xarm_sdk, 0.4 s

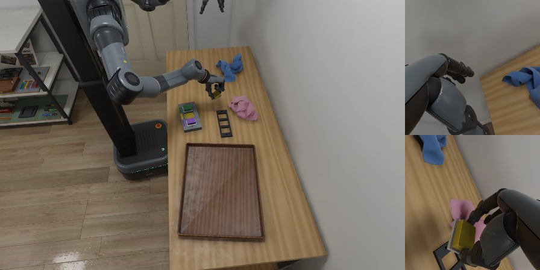R 490 -306 121, 14 -23 -96, 94 34 6, 23, tips 15 19 124, 26 71 125, 6 45 63, -14 42 57. L 588 146 311, 0 0 -100, -100 0 0, 96, tips 17 13 122, 29 -106 123, 6 -107 125, -18 -107 121. Base. Camera 209 -1118 953, 14 57 -81, 97 -25 -1
right.set_servo_cartesian([490.4, -306.0, 120.6, 176.5, 15.1, 109.0])
right.set_gripper_position(201)
right.move_thumb(14.8, 18.8, 123.5)
right.move_index(25.7, 71.0, 124.8)
right.move_middle(5.6, 45.0, 63.0)
right.move_ring(-13.5, 42.5, 56.5)
left.set_servo_cartesian([588.4, 145.9, 311.2, 179.9, 0.0, -90.0])
left.set_gripper_position(850)
left.move_thumb(16.9, 12.6, 122.0)
left.move_index(29.1, -106.0, 123.5)
left.move_middle(5.6, -106.9, 124.6)
left.move_ring(-18.0, -107.0, 121.0)
base.move(0.0, 0.0, 0.0)

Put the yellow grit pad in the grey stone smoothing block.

right.set_servo_cartesian([437.6, -314.1, 112.5, 176.6, 15.2, 93.0])
right.set_gripper_position(70)
right.move_thumb(19.0, 38.2, 119.9)
right.move_index(23.7, 52.3, 119.7)
right.move_middle(5.6, 45.0, 62.9)
right.move_ring(-13.4, 42.5, 56.5)
left.set_servo_cartesian([588.4, 146.0, 311.2, 179.9, 0.0, -90.0])
